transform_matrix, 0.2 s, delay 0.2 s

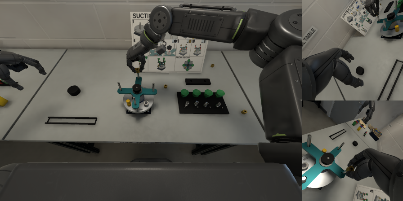R 487 60 168, 0 -1 -100, -1 100 -1, 11, tips 13 26 105, 21 49 106, 6 51 106, -8 34 50, -18 33 45. L 381 400 222, 0 0 -100, -91 42 0, 64, tips 12 -1 105, 20 -78 105, 5 -78 105, -9 -34 56, -18 -33 50. Base. Head 0 57. Camera 123 2 492, 54 0 -84, 0 -100 0
right matrix: -1.000 -0.007 0.001 0.487 -0.007 1.000 -0.010 0.060 -0.001 -0.010 -1.000 0.168; gripper: 0.011; thumb: 0.013 0.026 0.105; index: 0.021 0.049 0.106; middle: 0.006 0.051 0.106; ring: -0.008 0.034 0.050; little: -0.018 0.033 0.045
left matrix: -0.422 -0.907 -0.001 0.381 -0.907 0.422 -0.001 0.400 0.002 0.001 -1.000 0.222; gripper: 0.064; thumb: 0.012 -0.001 0.105; index: 0.020 -0.078 0.105; middle: 0.005 -0.078 0.105; ring: -0.009 -0.034 0.056; little: -0.018 -0.033 0.050
base: 0.000 0.000 0.000
head: 0.001 0.999

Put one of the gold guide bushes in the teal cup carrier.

right matrix: -1.000 -0.007 0.001 0.487 -0.007 1.000 -0.010 0.060 -0.001 -0.010 -1.000 0.155; gripper: 0.000; thumb: 0.014 0.036 0.102; index: 0.019 0.044 0.105; middle: 0.005 0.046 0.104; ring: -0.008 0.034 0.049; little: -0.017 0.033 0.045
left matrix: -0.422 -0.907 -0.001 0.381 -0.907 0.422 -0.001 0.400 0.002 0.000 -1.000 0.222; gripper: 0.065; index: 0.019 -0.078 0.105
